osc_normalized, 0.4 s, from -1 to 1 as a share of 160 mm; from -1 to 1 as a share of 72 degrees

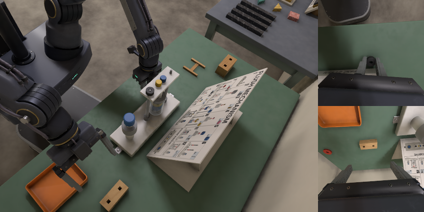R 554 -227 184, 56 -8 -83, 15 99 0, 110. L 473 170 38, -1 0 -100, 30 96 0, 24. Base. Camera 714 -297 758, -17 49 -86, 86 50 11

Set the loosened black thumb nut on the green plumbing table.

[0.000, 0.000, 0.000, 0.000, 0.000, 0.000, -1.00, 0.000, 0.002, -0.131, 0.000, 0.002, -0.017, 0.32, 0.000, 0.000, 0.000]
